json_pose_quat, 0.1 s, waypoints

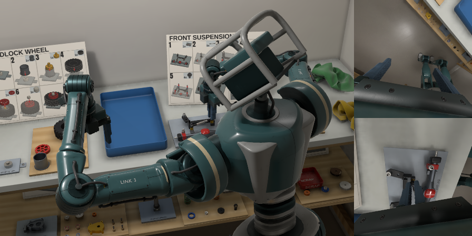R 485 -226 68, 0 0 -100, -98 19 0, 9. L 339 372 308, 0 0 -100, 0 -100 0, 110. Base. Camera -733 849 1213, 65 -49 -58, -61 -79 -3
{"right": {"position": [0.485, -0.226, 0.068], "rotation": [0.002, 0.638, -0.770, -0.001], "gripper": 0.009}, "left": {"position": [0.339, 0.372, 0.308], "rotation": [0.001, 1.000, 0.001, 0.000], "gripper": 0.110}, "base": [0.000, 0.000, 0.000]}

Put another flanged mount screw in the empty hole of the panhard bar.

{"right": {"position": [0.485, -0.226, 0.069], "rotation": [-0.001, 0.642, -0.767, 0.000], "gripper": 0.023}, "left": {"position": [0.339, 0.371, 0.308]}}
